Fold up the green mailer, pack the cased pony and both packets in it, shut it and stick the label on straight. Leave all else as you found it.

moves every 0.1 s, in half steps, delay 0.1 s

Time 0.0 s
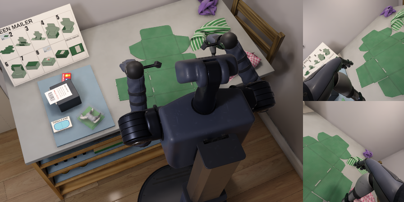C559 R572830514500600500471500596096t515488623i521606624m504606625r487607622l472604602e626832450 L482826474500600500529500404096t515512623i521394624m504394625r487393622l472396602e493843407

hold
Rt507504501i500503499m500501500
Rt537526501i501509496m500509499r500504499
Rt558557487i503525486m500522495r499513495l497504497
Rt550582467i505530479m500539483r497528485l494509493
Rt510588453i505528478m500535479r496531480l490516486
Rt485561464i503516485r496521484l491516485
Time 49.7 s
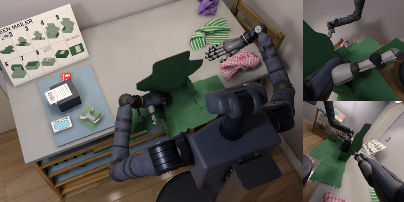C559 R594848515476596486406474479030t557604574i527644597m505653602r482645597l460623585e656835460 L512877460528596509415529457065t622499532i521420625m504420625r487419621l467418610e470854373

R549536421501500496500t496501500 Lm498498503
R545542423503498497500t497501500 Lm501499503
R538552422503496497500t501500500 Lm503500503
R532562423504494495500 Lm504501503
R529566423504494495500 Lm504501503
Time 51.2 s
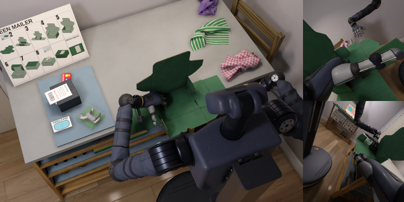C559 R617878466484599495406483470030t555604574i527644597m505653602r482645597l460623585e682841411 L512877460528596509414529457065t622499532i521420625m502420625r487419621l467418610e470854373

Lm504501503
R496502507 Lm504501503
R495504509
hold
R499502504 Lm499502503
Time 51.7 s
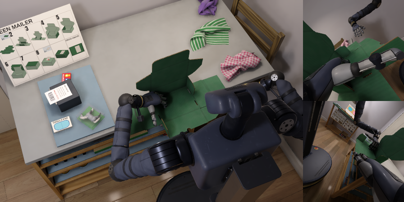C559 R617878467484599495406483470030t555604574i527644597m505653602r482645597l460623585e682841412 L511877461527596510415529457065t622499532i521420625m506420625r487419621l467418610e470854373

Lm497502503
Lm495502502
Lm495502502
Lm495501502
hold
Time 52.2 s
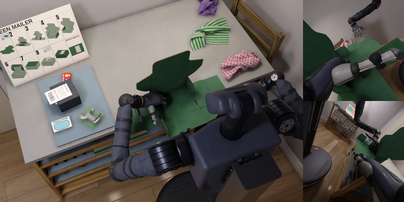C559 R617878467484599495406483470030t555604574i527644597m505653602r482645597l460623585e682841412 L512877460528596509415529457065t622499532i521420625m503420625r487419621l467418610e470854373

Lm498501503
Lm500501503
R496518499 Lm503502503
R492540494e487516481 Lm504502503
R480554486 Lm504502503
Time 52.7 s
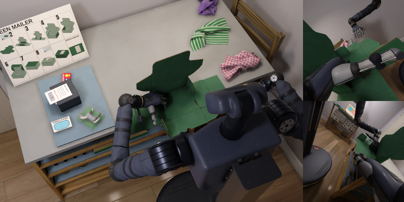C559 R617881467484599495406483470030t555604574i527644597m505653602r482645597l460623585e682842412 L512877461528596510415529457065t622499532i521420625m504420625r487419621l467418610e470854373

R467556481500502500500
R457536477 Lm501502503
R450506479 Lm498502503
R460482488 Lm496501502
R480474496m500499500 Lm495501502
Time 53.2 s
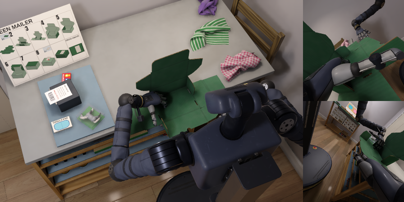C559 R607889461484599495406483471029t555604574i527644597m505653603r482645597l460623585e677847407 L512877461527596510415529456065t622499532i521420625m506420625r487419621l467418610e470854373

R488464498m500499500 Lm495501502
R483452496m500501498 Lm495501502
R468448489
R452454479m500503496 Lm499501503
R439472473m500504496 Lm502501503
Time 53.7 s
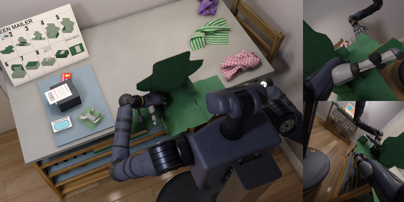C559 R601877458484599496406483471028t555604574i527644597m504651604r482645597l460623585e677846410 L512877460528596509414529457065t622499532i521420625m501420624r487419621l467418610e470854373

R430492471m501505495e468528507 Lm504502503
R433516474 Lm505502503
R441536477 Lm504503503
R457546483
R472546490m501500500 Lm500503503
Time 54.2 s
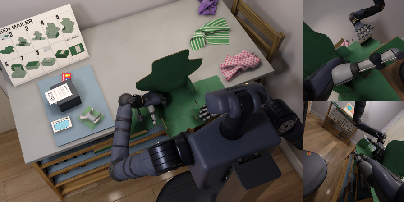C559 R585880451484599495406483471030t555604574i527644597m504655600r482645597l460623585e670852411 L511877461527596510415529456065t622499532i521420625m507420625r487419621l467418610e470854373

R485532496 Lm497503502
Rm501499501 Lm495502502
Rm500499502 Lm495502502
Rm500498502 Lm495502502
hold
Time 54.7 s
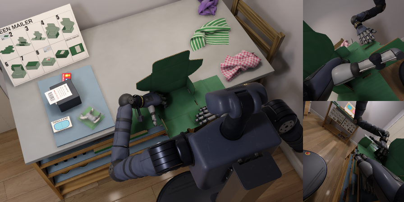C559 R583885449483598495406483471031t555604574i527644597m504655600r482645597l460623585e668854409 L512877461528596510415529457065t622499532i521420625m503420625r487419621l467418610e470854373

Rm501500500 Lm498501502
R501500506m501498502 Lm500501503
R515488513 Lm502501503
R533472519m500497503 Lm504501503
R550460528e531476510 Lm504501503
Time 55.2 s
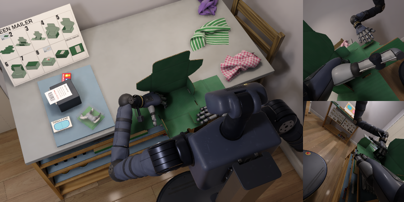C559 R585882451483598495406483471030t555604574i527644597m505653601r482645597l460623585e669853409 L512877461528596510415529457065t622499532i521420625m504419625r487419621l467418610e470854373

R561452530m499498502e535472505 Lm503502503
R568458509497502503500m499500500
R565474481497506510500m500501499 Lm499502502
R554500446496512515500 Lm496502502
R539524421495516519500 Lm495502502
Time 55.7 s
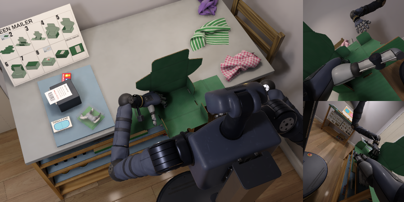C559 R602873451478597495406477474029t555604574i527644597m504653602r482645597l460623585e679845404 L511877461527596510415529456065t622499532i521420625m506420625r487419621l467418610e470854373

R510544418493518518500e477486354 Lm495501502
R482558431494518513500 Lm495501502
R458564450496518507500 Lm497501502
R442566463496518505500 Lm499502503
R436566471496516505500 Lm502502503
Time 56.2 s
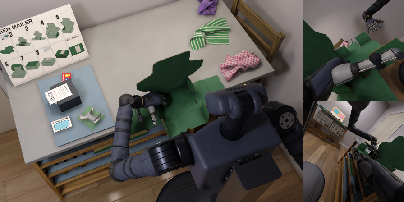C559 R599886432464593496407464491029t555604574i527644597m505653602r482645597l460623585e673842371 L512877460528596509414529457065t622499532i521420625m501419625r487419621l467418610e470854373

R433568474497516503500 Lm504503503
R434568477497516503500e435518460 Lm505503503
R432564478497516503500e448516472 Lm505504503
R429550486497514503500e477514499
R424532497499510504500e491520521 Lm500504502
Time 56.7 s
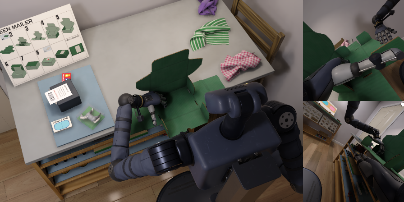C559 R581903425461592499408461506029t555604574i527644597m505653602r482645597l460623585e658847361 L511877461527596510415529456065t622499532i521420625m507419626r487419621l467418610e470854373

R422508513e485528531 Lm497504501
R423488522499502502500e481534542 Lm495504501
R436472518493502499500e479530535 Lm495503501
R454462509484502500500e489522530 Lm495503501
R471452497477504499500e501510524
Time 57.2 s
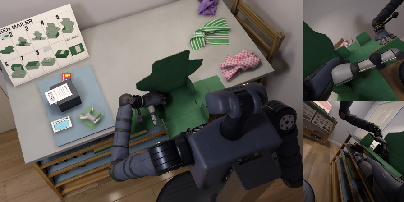C559 R562902427460592498409460511029t555604574i527644597m505653602r482645597l460623585e653854369 L512877461528596510415529457065t622499532i521420625m503420625r487419621l467418610e470854373

R485446487472504500500 Lm498503502
R486442483469504500500r500499501 Lm501503503
R486442483467506499500 Lm503504503
R480442486466506498500e493512518 Lm504505503
R477442494466506498500r501501500e492518529 Lm504505503
